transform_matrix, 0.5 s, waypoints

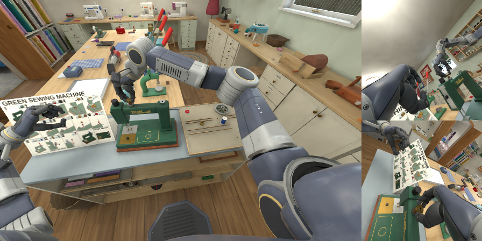R 566 131 275, 1 2 -100, 55 83 2, 18, tips 15 29 124, 24 61 125, 6 62 125, -10 43 56, -22 42 51. L 515 364 273, 46 -79 -41, -23 34 -91, 12, tips 17 -28 106, 17 -66 108, 6 -43 74, -10 -40 66, -21 -39 59. Base. Head -11 50. Camera 110 -13 625, 63 -13 -77, -20 -98 0
right matrix: -0.833 0.553 0.005 0.566 0.553 0.833 0.017 0.131 0.005 0.017 -1.000 0.275; gripper: 0.018; thumb: 0.015 0.029 0.124; index: 0.024 0.061 0.125; middle: 0.006 0.062 0.125; ring: -0.010 0.043 0.056; little: -0.022 0.042 0.051
left matrix: -0.858 -0.226 0.461 0.515 -0.513 0.340 -0.788 0.364 0.022 -0.913 -0.408 0.273; gripper: 0.012; thumb: 0.017 -0.028 0.106; index: 0.017 -0.066 0.108; middle: 0.006 -0.043 0.074; ring: -0.010 -0.040 0.066; little: -0.021 -0.039 0.059
base: 0.000 0.000 0.000
head: -0.200 0.869

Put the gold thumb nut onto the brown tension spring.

right matrix: -0.383 0.924 0.014 0.567 0.924 0.382 0.011 0.131 0.005 0.017 -1.000 0.274; gripper: 0.002; thumb: 0.018 0.045 0.120; index: 0.022 0.052 0.122; middle: 0.006 0.054 0.122; ring: -0.011 0.042 0.056; little: -0.022 0.042 0.050
left matrix: -0.858 -0.226 0.461 0.515 -0.513 0.341 -0.788 0.364 0.021 -0.912 -0.409 0.273; middle: 0.006 -0.044 0.073
base: 0.000 0.000 -0.001
